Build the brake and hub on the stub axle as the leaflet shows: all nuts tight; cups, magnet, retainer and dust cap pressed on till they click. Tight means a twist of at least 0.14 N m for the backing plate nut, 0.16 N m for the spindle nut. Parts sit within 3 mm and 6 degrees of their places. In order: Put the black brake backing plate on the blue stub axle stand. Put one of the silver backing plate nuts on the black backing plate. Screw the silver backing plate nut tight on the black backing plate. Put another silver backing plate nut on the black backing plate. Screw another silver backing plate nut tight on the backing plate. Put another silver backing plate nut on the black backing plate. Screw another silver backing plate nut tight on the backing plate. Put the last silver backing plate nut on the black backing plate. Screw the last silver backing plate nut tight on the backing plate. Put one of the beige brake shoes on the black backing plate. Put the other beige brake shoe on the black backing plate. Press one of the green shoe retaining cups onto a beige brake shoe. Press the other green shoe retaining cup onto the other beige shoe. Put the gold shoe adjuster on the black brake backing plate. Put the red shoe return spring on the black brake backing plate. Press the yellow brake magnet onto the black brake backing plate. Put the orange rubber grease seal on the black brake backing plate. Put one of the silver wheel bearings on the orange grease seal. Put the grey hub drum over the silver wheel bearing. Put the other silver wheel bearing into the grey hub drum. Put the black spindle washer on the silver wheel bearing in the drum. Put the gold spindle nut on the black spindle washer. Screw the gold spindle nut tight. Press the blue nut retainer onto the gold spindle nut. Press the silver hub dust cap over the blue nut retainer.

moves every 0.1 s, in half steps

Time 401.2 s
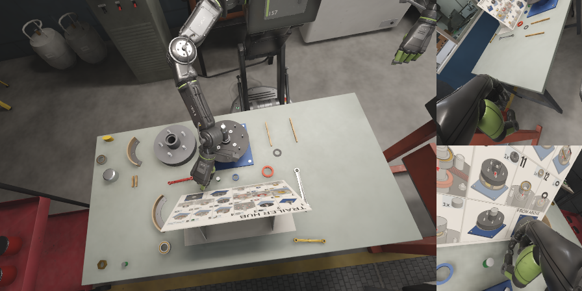C565 R463713310503600498449500414002t518534606i518558608m506545563r490541556l478541551e451631397 L651681417500600500554500584008t518469606i518437608m507457574r490460566l478461560e668654507

Rr500502499
hold
R500498502
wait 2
R504470515
R508440533
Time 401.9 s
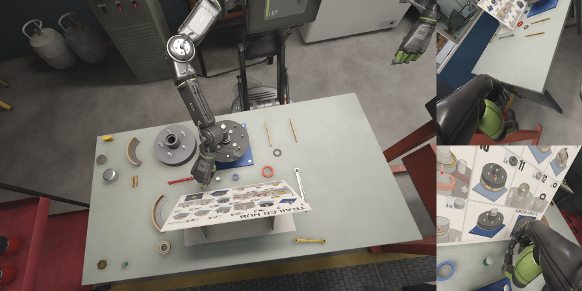C565 R464709312502600498449500414002t518534606i518558608m506545563r490543556l478541551e450630398 L651681417500600500554500584008t518469606i518437608m507457574r490460566l478461560e668654507

R513418556498496500500
R518414579500488500500e435442552
R521422589500468500500e427454567
R521440593502448500500e423470581
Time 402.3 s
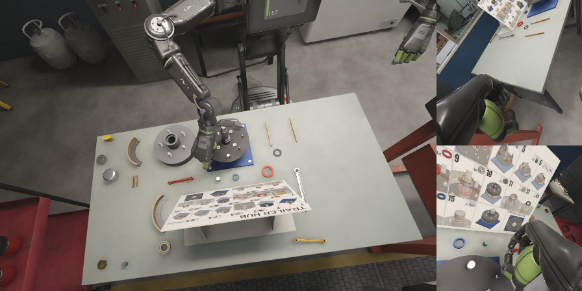C565 R468693328502600498464499407002t518534606i518558608m506545563r490543556l478541551e436619409 L651681417500600500554500584008t518469606i518437608m507457574r490460566l478461560e668654507

R522464599502442500500e429498582
R525484604500448498500e435516585
R525510604500466498500
R524530598
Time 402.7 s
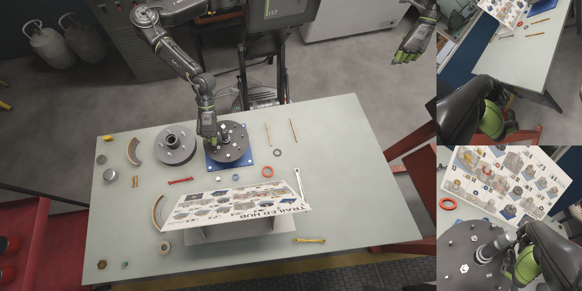C565 R473692350503600499494499400002t518534606i518558608m506545563r490543556l478541551e422620426 L651681417500600500554500584008t518469606i518437608m507457574r490460566l478461560e668654507

R519542573
R511540544
R506526519
hold
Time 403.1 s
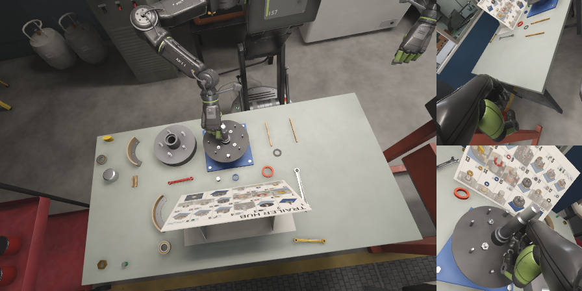C565 R475699358503600499495499400002t518534606i518558608m506545563r490543556l478541551e419624430 L651681417500600500554500584008t518469606i518437608m507457574r490460566l478461560e668654507

R500500502
R500500502502500500500
hold
hold
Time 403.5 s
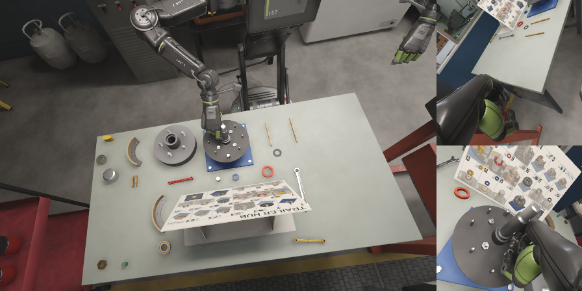C565 R475699358504600500494500400002t518534606i518558608m506545563r490543556l478541551e419624430 L651681417500600500554500584008t518469606i518437608m507457574r490460566l478461560e668654507

R496504498
R492510497
R494512497
R498508500
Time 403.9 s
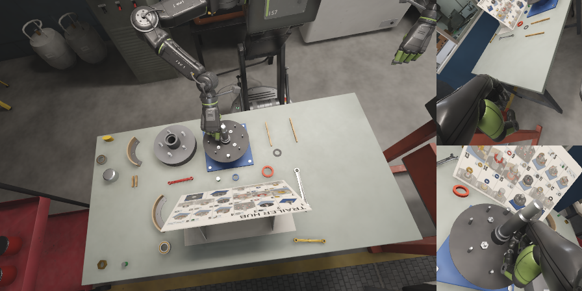C565 R474701357503600500495500400002t518534606i518558608m506545563r490543556l478541551e420624429 L651681417500600500554500584008t518469606i518437608m507457574r490460566l478461560e668654507

R500506502
R500506502
R500506502
R500506502
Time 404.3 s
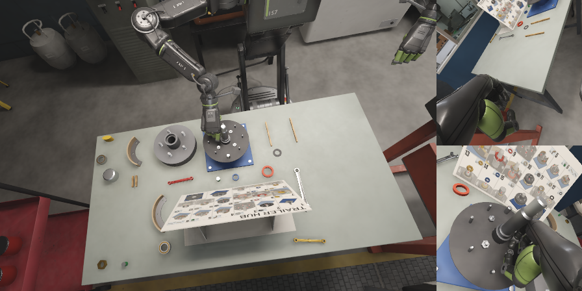C565 R474703357503600500494500400002t518534606i518558608m506545563r490543556l478541551e420625429 L651681417500600500554500584008t518469606i518437608m507457574r490460566l478461560e668654507

hold
hold
hold
R500500502t502508496i502491496
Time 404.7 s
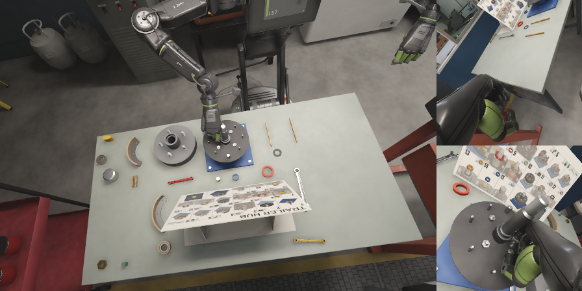C565 R474703357503600500495500400002t518534606i518558608m506545563r490543556l478541551e420625428 L651681417500600500554500584008t518469606i518437608m507457574r490460566l478461560e668654507

R500502502500502500500i502491495
R500500502500516500500t501509496i502490495
R500502502500532500500
R500502502500554500500e523496461
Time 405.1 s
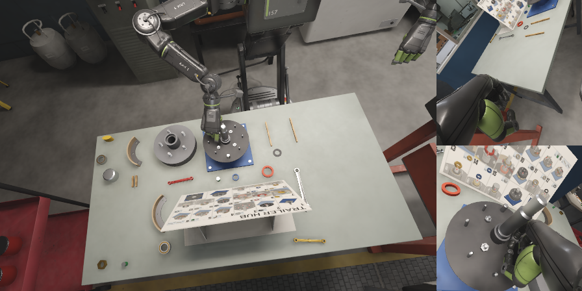C565 R474703357503600499478500402002t518534606i519558608m506545563r490543556l478541551e421625426 L651681417500600500554500584008t518469606i518437608m507457574r490460566l478461560e668654507

R500502502500574500500
R498504502500588498500
R498504502500594498500e555506434
R498504504502594500500
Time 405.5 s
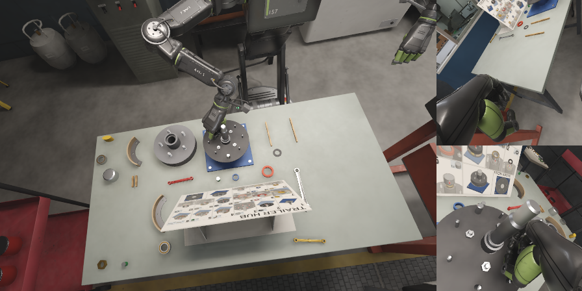C565 R474703357502600497424500436002t517534606i519558608m506545563r490543556l478541551e430626414 L651681417500600500554500584008t518469606i518437608m507457574r490460566l478461560e668653507

R498504504502588500500t502507497i501493496
R498504504502556500500t500502499i500497499
R498502504t500499500i500501500
Rt500496500i500503500
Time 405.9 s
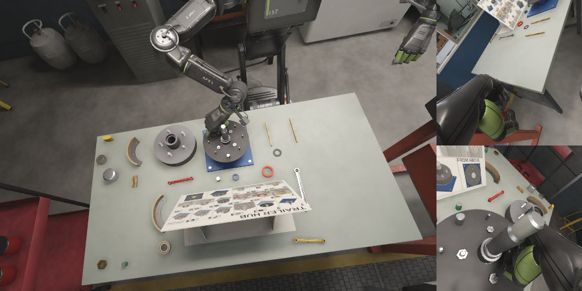C565 R474703357501600497407499464003t517534606i519558608m506545563r490543556l478541551e437628407 L651681417500600500554500584008t518469606i518437608m507457574r490460566l478461560e668653507

Rt500495501i500505500
hold
Rt500499500i499503500m500499504r500499502l500499502
R500498500500494500500m500500506r500498506l500498505
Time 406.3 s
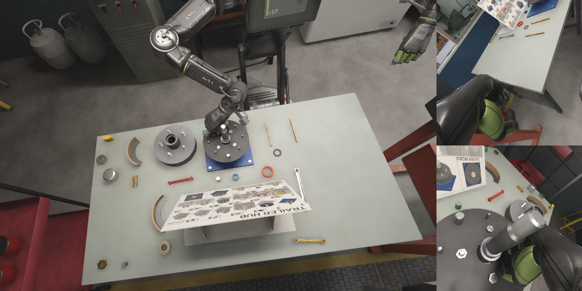C565 R474703358501600497407499463009t517529607i519563608m506544565r490542557l478541552e437628407 L651681417500600500554500584008t518469606i518437608m507457574r490460566l478461560e668653508

R500498500500458500500m500500506r500499504l500499504e475488521
R498496502500420500500t500501500m500500506r500498504
R496496503500400500500m500499505r500499505l500500502
R498498504498396500500e440492575 Le502500500
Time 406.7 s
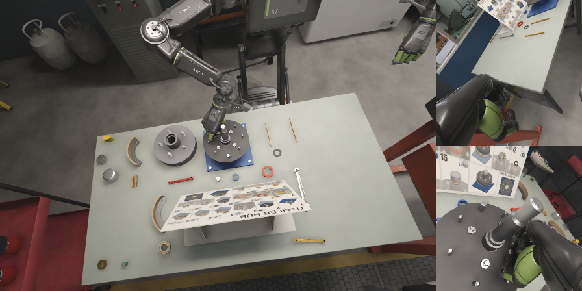C565 R474704357502600499442500418008t517530607i518564608m506543573r490540564l478540556e429626415 L651681417500600500554500584008t518469606i518437608m507457574r490460566l478461560e668653508

R498498502498398500500m500500502
R500500502498406500500t500504500i500496500r500500502l501499503
R500498500498440500500t501506497i501494497m500500499r500501500l501499502
R498496500498482500500t502515492i503486492m500500497r500501498l501500499
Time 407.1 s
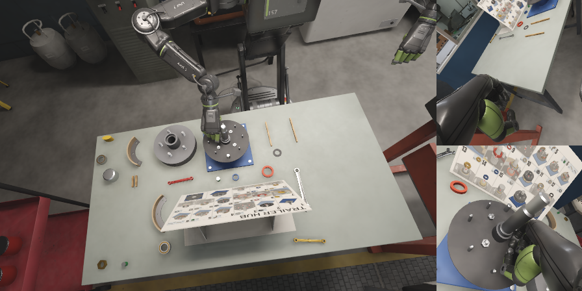C565 R474704357502600500493500400002t518534605i519559606m507543573r490540565l479539559e420625428 L651681417500600500554500584008t518469606i518437608m507457574r490460566l478461560e668653507

R500498500498536500500t500498500i499500500m500500501r499500500l500500501
R500498500500580498500t500504498i500495498m499500500r500500499l500501500e535498444
R500496500500600498500t501511495i501489495m500500497r500500497l500501498
R500496502500604500500t502515492i503486492m500500497r500500497
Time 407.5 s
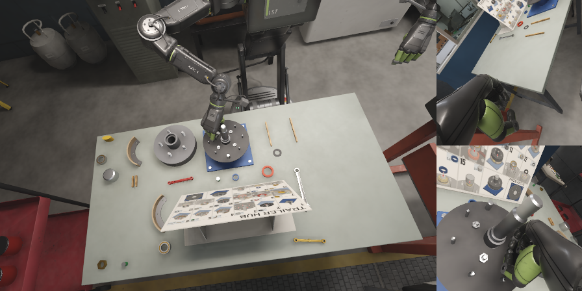C565 R474703358503600498440500420001t518534606i519558607m506544571r490541563l479540557e426625419 L651681417500600500554500584008t518469606i518437608m507457574r490460566l478461560e668653507

R500498502500604500500t502513493i502488493m500500497r500500497e562508425
R500498502500598500500t501510495i502490495m500500498l501500499
R500498502500560500500t500503498i501497498m500500499r500501500l500500501
R500498500502514500500t500499500i500501500m500500502r500500501
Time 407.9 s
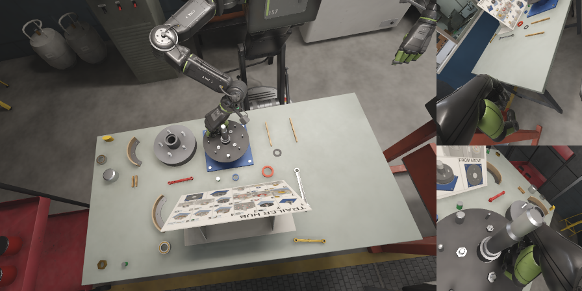C565 R474703358501600497407499462001t518534606i520559607m506543569r490541562l479540556e437627407 L651681417500600500554500584008t518469606i518437608m507457574r490460566l478461560e668653507

R498498500502462500500t500496502i499504500m500500502
R498498500500422500500t500496502e454486547 Le502500500
R496500501498402500500t500498500
R498500504498398500500m500500501r500500502l500500501
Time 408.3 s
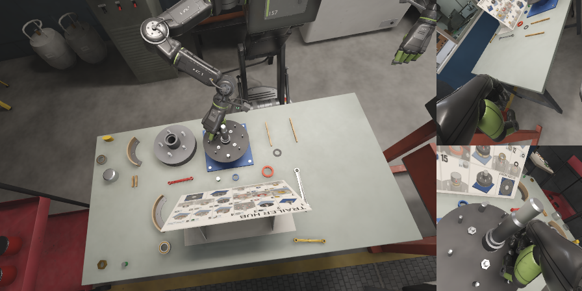C565 R474704357502600499442500418007t518531607i519562607m506544571r490541562l478540557e429626415 L651681417500600500554500584008t518469606i518437608m507457574r490460566l478461560e668653508

R498498502498398502500t500500499i499501500m500500502e448494574
R500498500498406502500t500504500i499497501m500500503r500500503l501499502 Le498506498
R500498500498440500500t500506498i500495498m500500502r500500501
R498500502500482498500t501513494i502488494m500500498r500500499l501500499
